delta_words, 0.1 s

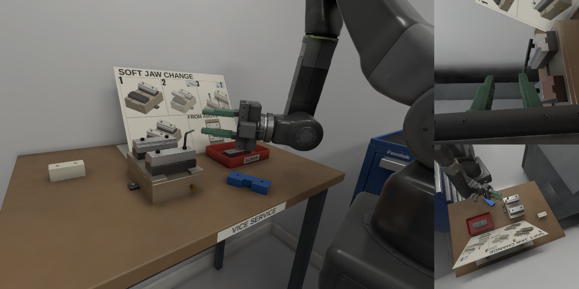R -16 108 504, -100 -1 10, 0 100 6, 35. Camera 265, 2 31 95, 100 -7 0

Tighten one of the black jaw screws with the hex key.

R left 2 up 16 near 3 tipaway 11 ccw 17 tipright 1
